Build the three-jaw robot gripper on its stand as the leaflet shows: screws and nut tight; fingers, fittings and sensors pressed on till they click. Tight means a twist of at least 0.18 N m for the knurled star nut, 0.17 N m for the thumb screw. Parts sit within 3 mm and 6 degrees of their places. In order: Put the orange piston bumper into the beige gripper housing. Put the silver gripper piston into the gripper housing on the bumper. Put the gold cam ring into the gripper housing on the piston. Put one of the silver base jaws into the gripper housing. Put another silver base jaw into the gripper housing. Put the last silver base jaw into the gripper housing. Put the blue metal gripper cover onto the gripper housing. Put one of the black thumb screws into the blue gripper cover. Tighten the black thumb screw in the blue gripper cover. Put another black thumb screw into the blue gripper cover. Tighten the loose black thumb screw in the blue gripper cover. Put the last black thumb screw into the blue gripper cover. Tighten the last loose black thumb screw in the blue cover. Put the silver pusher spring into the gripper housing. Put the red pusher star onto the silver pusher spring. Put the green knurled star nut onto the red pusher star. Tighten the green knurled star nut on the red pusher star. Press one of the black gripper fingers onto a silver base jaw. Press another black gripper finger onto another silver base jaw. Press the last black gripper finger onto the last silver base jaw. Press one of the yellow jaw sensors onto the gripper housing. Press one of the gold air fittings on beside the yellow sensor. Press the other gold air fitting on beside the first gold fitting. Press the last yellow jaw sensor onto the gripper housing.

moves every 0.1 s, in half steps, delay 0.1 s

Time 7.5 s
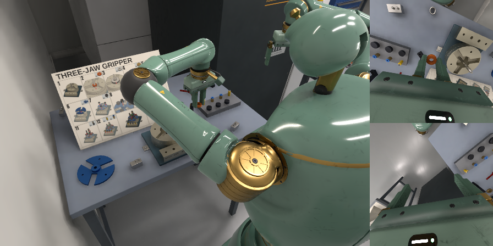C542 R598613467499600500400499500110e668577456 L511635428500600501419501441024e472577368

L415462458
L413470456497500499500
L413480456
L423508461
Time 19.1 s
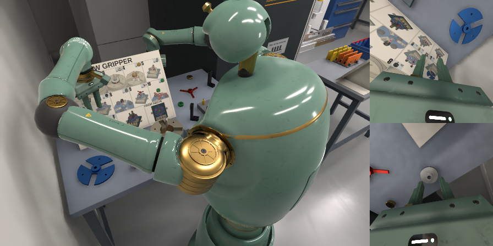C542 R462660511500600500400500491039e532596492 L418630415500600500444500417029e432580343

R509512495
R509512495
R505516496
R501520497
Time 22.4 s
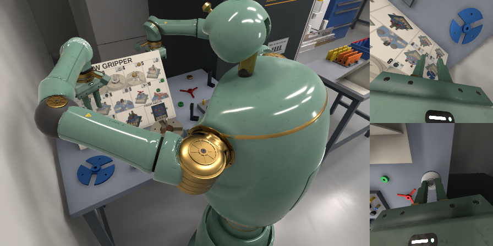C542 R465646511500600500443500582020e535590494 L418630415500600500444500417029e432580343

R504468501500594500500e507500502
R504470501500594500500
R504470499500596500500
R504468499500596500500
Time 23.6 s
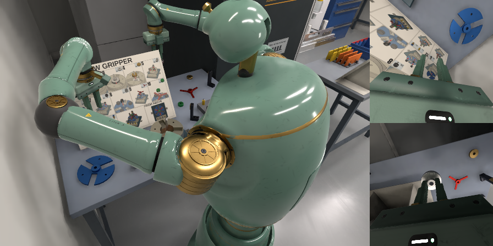C542 R467629511500600500587500549020e536585494 L418630415500600500444500417029e432580343

R505498496
R529492486500500500500
R555486474
R575482459
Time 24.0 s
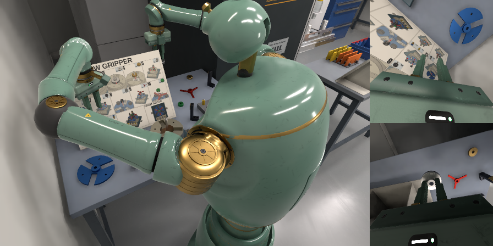C542 R470629509500600500587500549020e539585495 L418630415500600500444500417029e432580343

R584480443
R584478430
R577480424
R569482419
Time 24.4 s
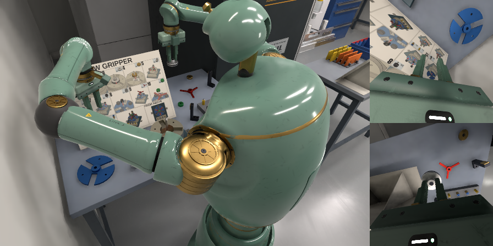C542 R486624497499600501587501549020e556585501 L418630415500600500444500417029e432580343

R561484413
R552486406
R544488402
R534488397
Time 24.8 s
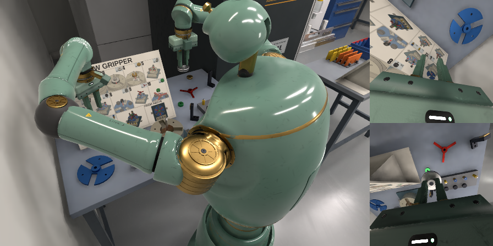C542 R498621478499600501587501549020e564585503 L418630415500600500444500417029e432580343

R522490395
R511494392499500498500e437506488
R501498394
R488500394
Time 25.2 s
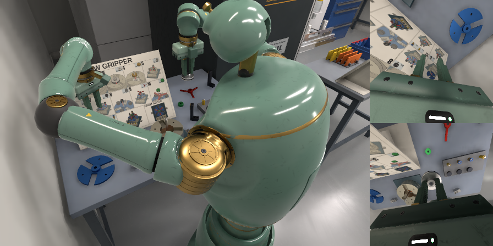C542 R502620456499600501587500549020e557585501 L418630415500600500444500417029e432580343

R478502395
R466504397
R457508401
R449514408
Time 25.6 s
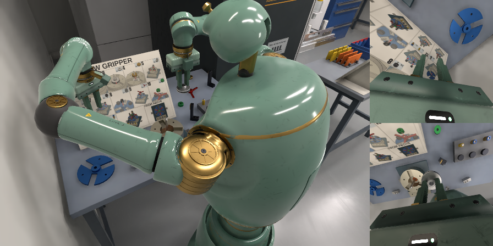C542 R496621435500600500587500549020e537586494 L418630415500600500444500417029e432580344

R442522414
R443534427
R448542442
R467542465
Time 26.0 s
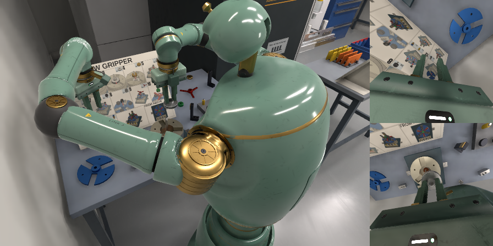C542 R484627418501600500587499549020e519588481 L418630415500600500444500417029e432580344

R484540484
R496524495
hold
hold
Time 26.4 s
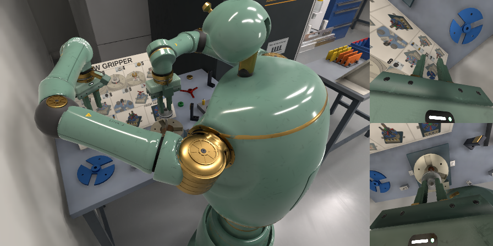C542 R481633415500600500587500549020e515593477 L418630415500600500444500417029e432580343

hold
hold
R502502493
R502506489
R503508490
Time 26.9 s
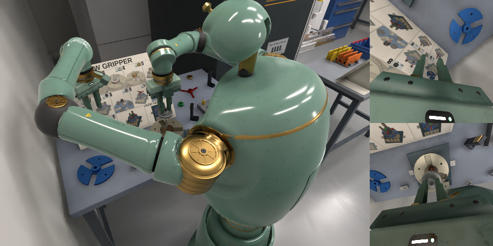C542 R481633414500600500587500549020e514593477 L418630415500600500444500417029e432580343

R503508497
R502510499
R502510499
R502512499
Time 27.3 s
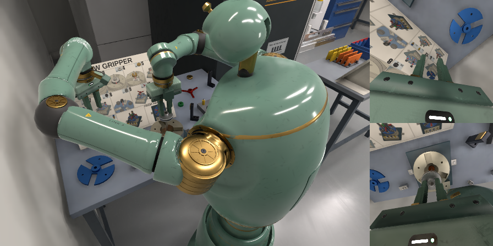C542 R481636413500600500587500549020e514594477 L418630415500600500444500417029e432580343

R500516500
R500528500
R500540500e501536502
R502550499
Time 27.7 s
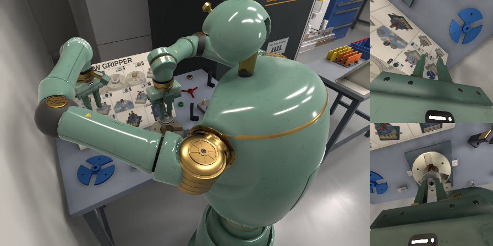C542 R481640413500600500587500549020e514597477 L418630415500600500444500417029e432580343

R502554499
R501552497
R501550497
R501542497
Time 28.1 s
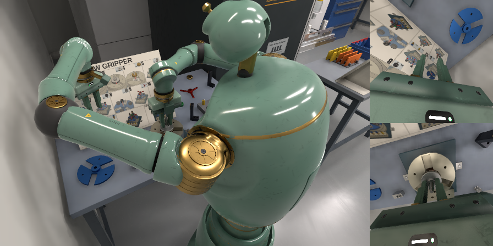C542 R481651413500600500587500549020e514606477 L418630415500600500444500417029e432580343

R501532497
R502520499
R502514499
hold
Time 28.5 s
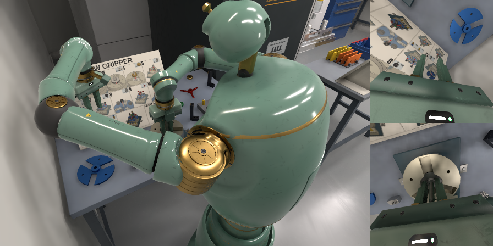C542 R481659413500600500587500549020e515610477 L418630415500600500444500417029e432580343

hold
R499502498500500500515
R499502498500500500507
hold
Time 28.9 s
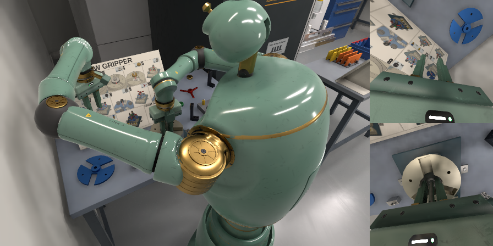C542 R481659413500600500587500549022e515611477 L418630415500600500444500417029e432580343

R504500501
hold
R504492501
R504482501
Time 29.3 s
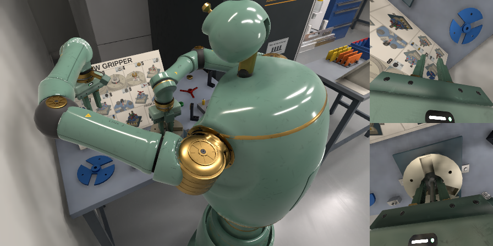C542 R481660413500600500587500549027e515611477 L418630415500600500444500417029e432580343

R504468501
R504456501
R504454501
R506496498500500500503
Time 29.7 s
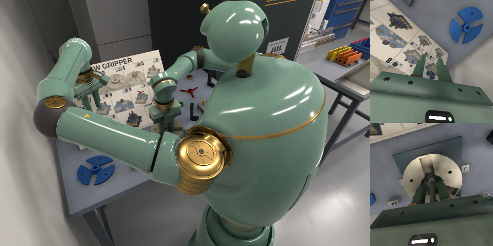C542 R481660413500600500587500548028e515611477 L417631415500600500444500417029e432580343

hold
hold
R503496497502500499496
hold
